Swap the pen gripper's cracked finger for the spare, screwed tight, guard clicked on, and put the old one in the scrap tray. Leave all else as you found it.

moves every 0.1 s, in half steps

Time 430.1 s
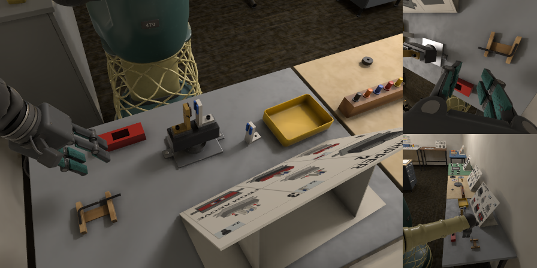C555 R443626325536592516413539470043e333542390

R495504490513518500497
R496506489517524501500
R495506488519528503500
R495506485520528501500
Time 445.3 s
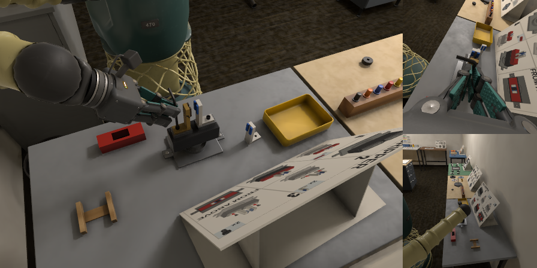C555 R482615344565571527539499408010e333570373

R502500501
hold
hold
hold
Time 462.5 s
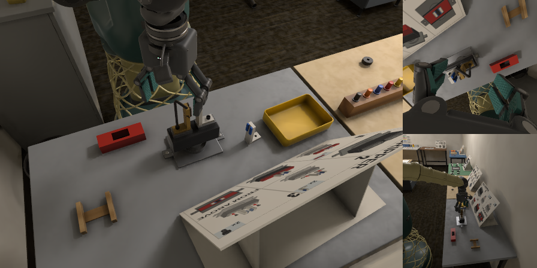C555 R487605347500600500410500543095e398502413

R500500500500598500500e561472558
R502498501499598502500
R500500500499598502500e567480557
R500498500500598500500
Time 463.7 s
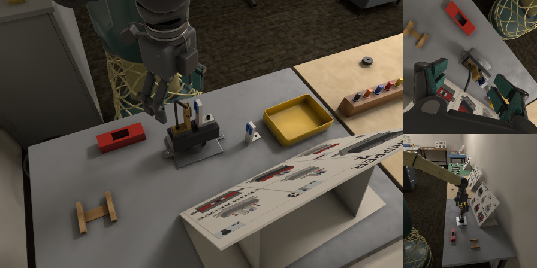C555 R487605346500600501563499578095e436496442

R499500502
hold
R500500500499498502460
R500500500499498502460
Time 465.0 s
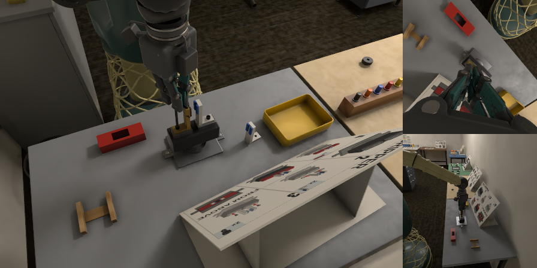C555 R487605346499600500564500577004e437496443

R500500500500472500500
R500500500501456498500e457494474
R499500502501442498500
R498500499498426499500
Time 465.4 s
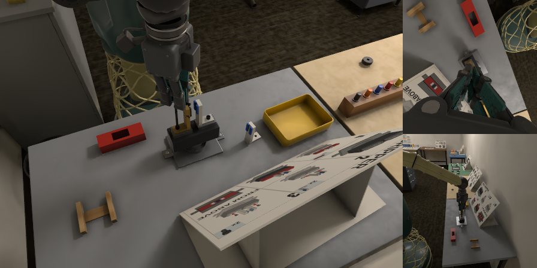C555 R487605346500600500531500595004e429495438

R500500500500414500500e429498450
R502500501500408500500
R500500500501408498500
R500500500501408498500e424514441
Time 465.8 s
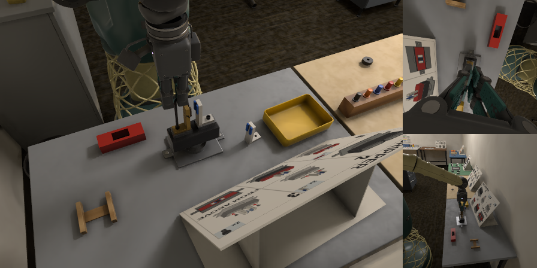C555 R487605347499600500472500596004e415496428

R500500500501406498500
R500500500501406498500
R500500500501408498500e433528440
R502500501501408498500
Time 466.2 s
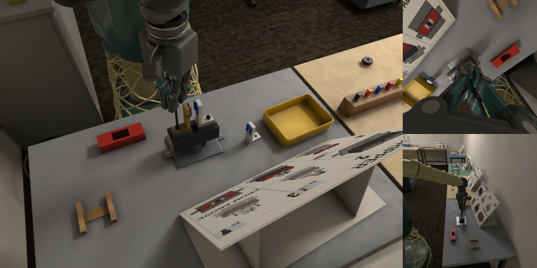C555 R487605347499600499416500555004e401500416

R500500500503408500500
R502502501503406500500e446538440
R502502501503406500500
R500502500503408500500
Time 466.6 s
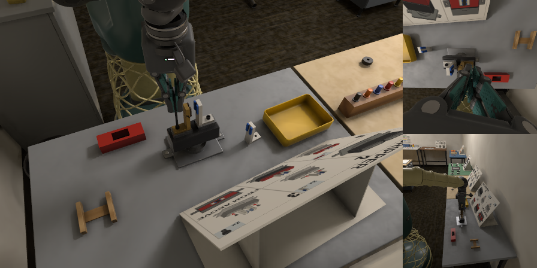C555 R487605346499600499401499488004e389508404

R500500500501408498500e458542448
R502500501500406500500
R500502500500406500500e465544452
R502502501500408500500
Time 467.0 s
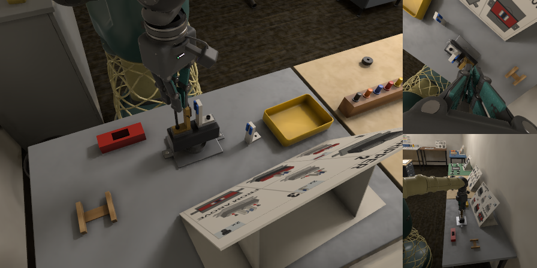C555 R486605346500600499432500427004e380517394

R502502501500408500500e471546457
R502502501500406500500
R500502500500406500500
R499502502501408498500e479544463
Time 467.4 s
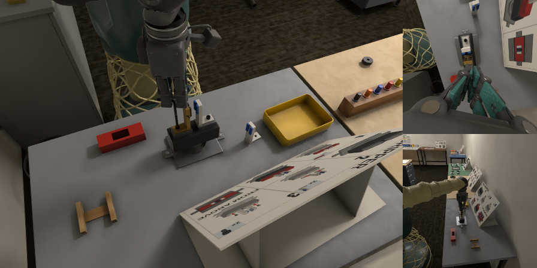C555 R487605346500600499504499400004e375526386

R500502503500406500500
R500502500500406500500e485544466
R502502501502408501500
R502502501502408501500e489544470
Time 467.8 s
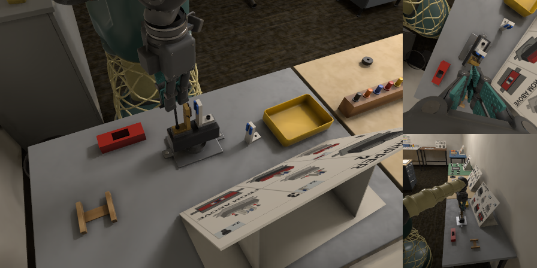C555 R487605346500600500568500426004e372535379

R502502501501406498500
R502502501501406498500
R502502501501406498500e492540475
R502502501500406500500
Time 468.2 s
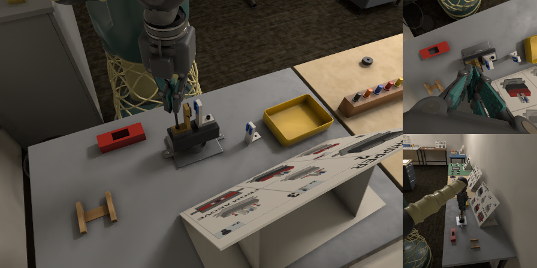C555 R487605346500600500599500488004e369543373

R502502501502406501500e497538476
R502502501502408501500
R502502501502410501500e497536479
R500502503500420500500
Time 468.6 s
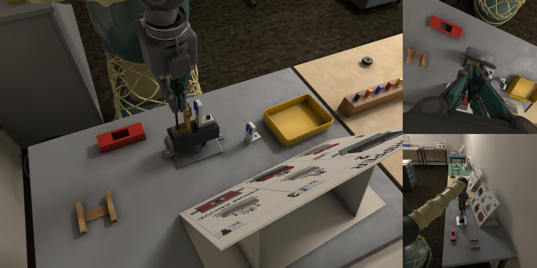C555 R487605346500600500585500553004e369551369

R500502503500432500500
R502502501502448501500
R502502501502464501500e502518491
R502502501502482501500
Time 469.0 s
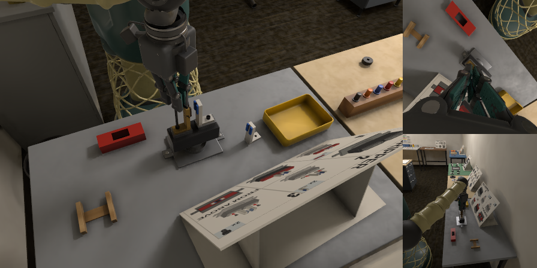C555 R487605346500600500562500579004e368555367

hold
hold
R500502503500500500540
R502502501500500500540
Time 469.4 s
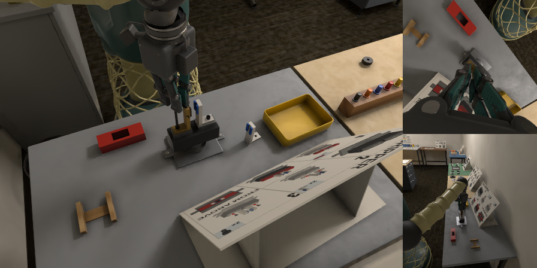C555 R487605346500600500561500579019e368555366

R502500501500500500540
R502500501502500501540
R502500501502500501540
R500500500500502500534
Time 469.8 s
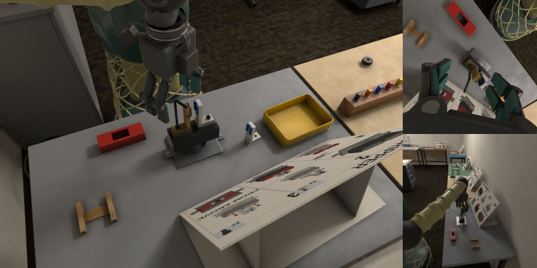C555 R487605346500600501561500579085e369555366

hold
hold
hold
hold
R502498501500512500500
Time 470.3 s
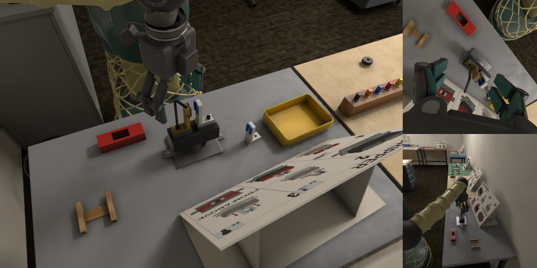C555 R487605346500600500562500578095e368555366

R502498501500528500500
R500498503500546500500
R499498502500562500500e499480510
R500498500500580500500
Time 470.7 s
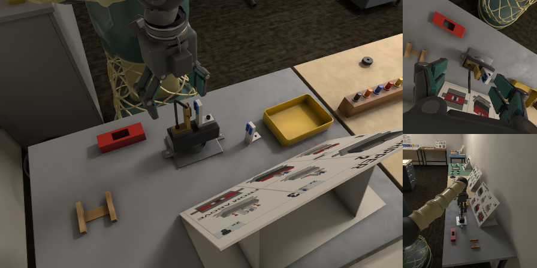C555 R487605347500600501588500548095e368551368

R500500500500592500500e503470515
R502498501500596500500
R500498500500598500500e505464522
R500498500500600500500
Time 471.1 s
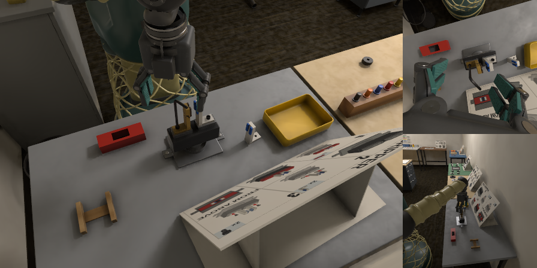C555 R487605346500600501599500487095e369544372

R500500500500598500500e508462525
R502498501499598502500e509464523
R500500500499598502500
R500500500500598500500
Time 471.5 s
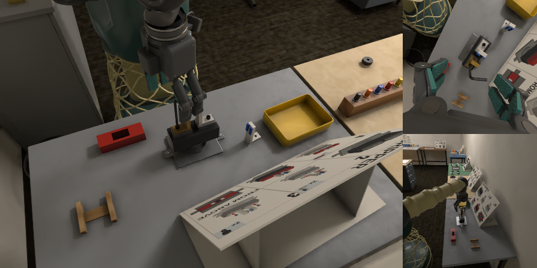C555 R487605346500600500564500423095e371535378

R500498503500598500500e514458530
R502498501500598500500
R501500498500598500500e517458533
R500498500500598500500
